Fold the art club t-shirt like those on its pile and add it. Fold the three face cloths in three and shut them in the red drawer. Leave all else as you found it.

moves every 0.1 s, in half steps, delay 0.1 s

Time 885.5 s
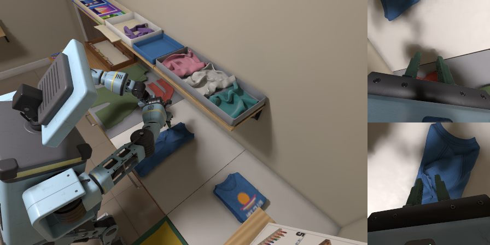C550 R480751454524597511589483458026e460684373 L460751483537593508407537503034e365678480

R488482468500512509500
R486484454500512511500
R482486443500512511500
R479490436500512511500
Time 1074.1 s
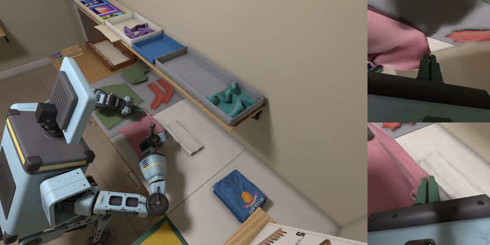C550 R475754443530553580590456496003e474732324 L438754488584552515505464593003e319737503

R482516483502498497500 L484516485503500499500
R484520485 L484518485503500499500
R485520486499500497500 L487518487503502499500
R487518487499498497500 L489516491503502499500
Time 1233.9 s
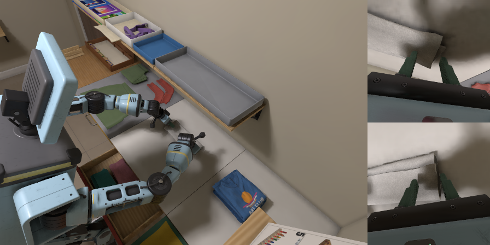C550 R522764422528588539566512425048e477700331 L486763468544588520440512579049e386699449

R504510501499500497500 L501510506
R503510502 L499510504
R502508501500500500500 L501506503
hold
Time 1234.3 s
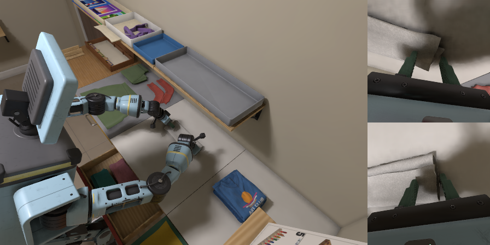C550 R523766422529588539566511425048e476701332 L486766469544588520440512579049e387700447

L500502500
hold
hold
R500502500
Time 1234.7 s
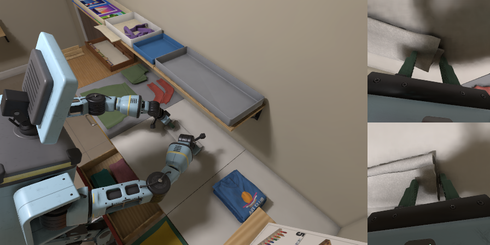C550 R523766422529588539566511425048e476701333 L486766469544588520440512579049e387700447

R501504503 L502502501
R501504503 L503504502
R501504503 L502506501
R503506502 L502506501500498500500
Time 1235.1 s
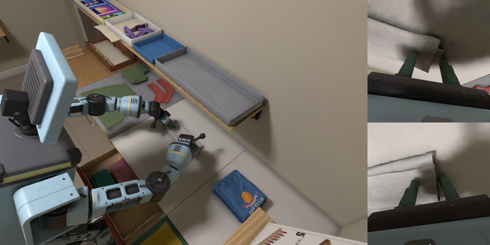C550 R523767423529588539566511425048e475702333 L486767469544588520440512579049e388700446

R503506502 L502506501
R502506501
L502504501
R502506501 L503504502
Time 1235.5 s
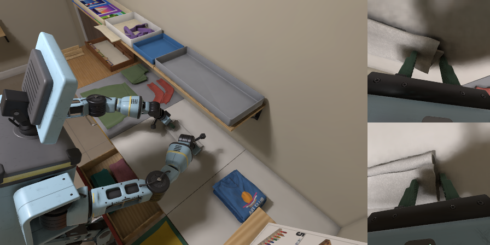C550 R523767423529588539566512425048e475702334 L486767470544588520439512579049e388700445

hold
L502506501
hold
L500504500
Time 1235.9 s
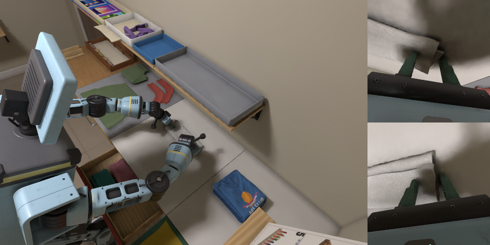C550 R524767423529588539566512425048e475702334 L487767470544587520439512579049e389700444

R502504501500500500497
R502504501500500500509
hold
hold
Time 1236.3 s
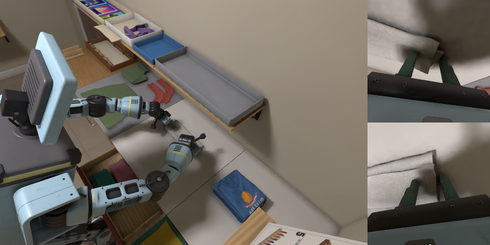C550 R524767423528587539566512426047e475702334 L487767470544587520439512579049e389700444

R500504500498500499494 L500504500502500501494
R499506502
R501506503498500499490 L503506499501500503493
R501506503
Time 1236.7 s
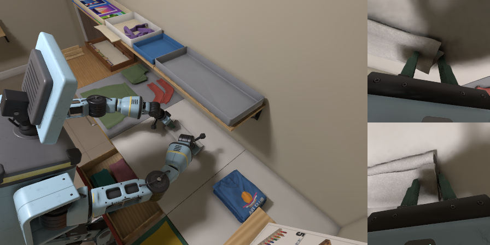C550 R523767424529587539566512426037e475702334 L487767469544587521440512579037e389700444

R499506502498502499493 L502506501502500501494
R498508503 L503506499
R501508503497500501493 L501508498502500501493
R498508503 L502508497
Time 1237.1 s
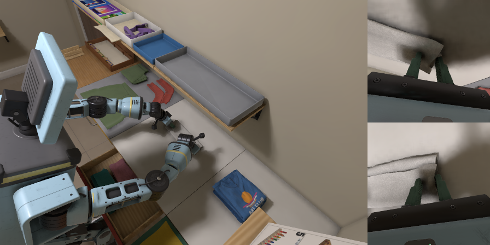C550 R522767425529587539566512425024e474702335 L488767468544587521440512579025e390700442

R502508501500500500494 L500508500501498503494
R499508502 L501508498
R499508502498500499493 L502508501499500502492
L503508499
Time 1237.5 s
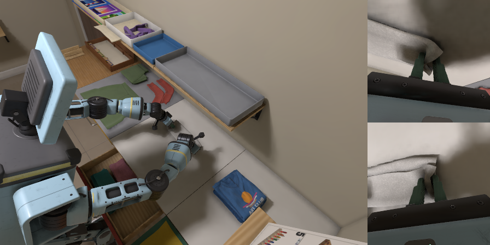C550 R522767425529587540566512426014e474702336 L489767468544587521439512579015e391700441

R499508502497500501494 L501508498501500503493
R498508503 L502508497
R498510503499502502494 L500510500
R497508505499500502494 L501508498
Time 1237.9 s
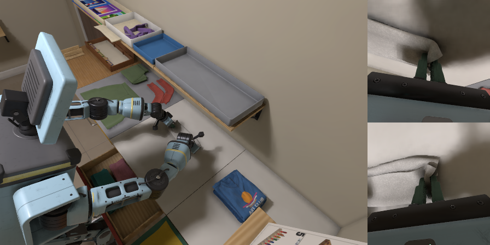C550 R522767426529587539566512426011e474702336 L489767467544587521440512579009e392700439

R497508505499500502495 L502508497
R497508505
hold
L499508497
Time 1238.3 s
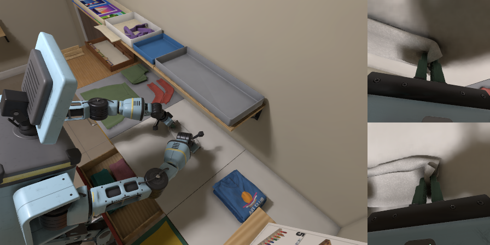C550 R521767427529587539565512425010e473702337 L490767467544587521440512579008e393699438

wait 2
R499510502
hold
R497508501
L501510498
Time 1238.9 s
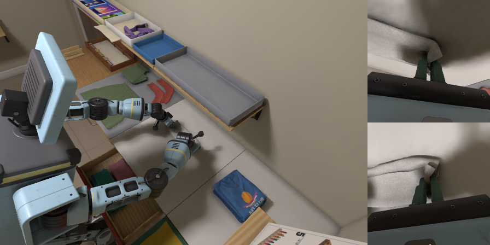C550 R521767427529587539565512425010e473702337 L490767467544587521440512579008e393699438

hold
hold
hold
R497500501 L497500498
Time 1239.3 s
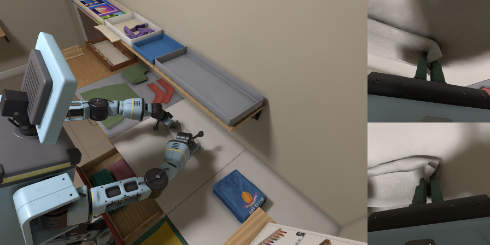C550 R521767427529587539565512425010e473702337 L490767467544587521440511579008e393699437

R494490501501498503500 L495490497497500501500
R493478500501498506500 L491480496496500499500
R492470495503500507500 L487470494494502498500
R489470491501500506500 L483470489494502498500
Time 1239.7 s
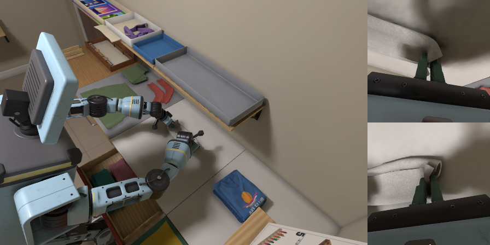C550 R520764427526588540566514426010e474701336 L488764466544588519440513579008e390699443

R486476488501498506500 L480476487494502501500
R484480485500498507500 L478482486494502501500
R477482480500498507500 L478484483494500501500
R471482479501498506500 L474486481494500501500
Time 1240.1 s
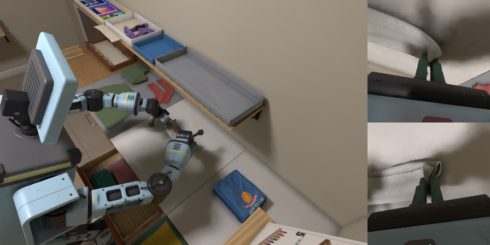C550 R517759424522589540566517427010e477699331 L484759463544588515441517579008e384698452

R469484478501498506500 L471488479494502501500
R473490480499500504500 L473492480494502501500
R477496485499500504500 L479496484494500501500
R487500491 L488500490
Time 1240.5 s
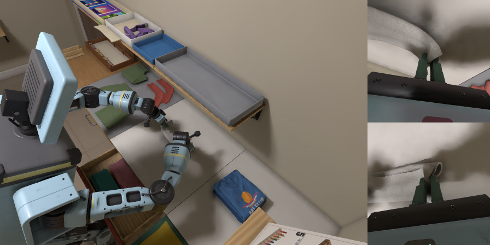C550 R510755419519589541566520427010e480699322 L478756458544589511441519578008e377698459

hold
hold
R500500500
L500500500
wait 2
R494498494499500502500 L493496496
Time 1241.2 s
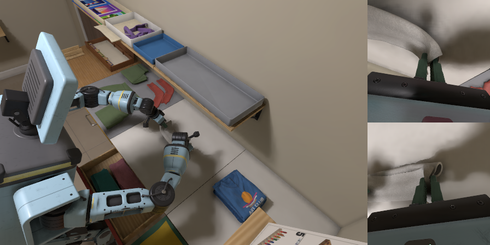C550 R509755418518589541566520427010e480699321 L477756458544589511441520578008e377698459

R486494488 L485492490497502501500
R478490483498500503500 L477490485496502502500
R473488480 L470488480497500505500
R467486474497498505500 L466484475497500505500
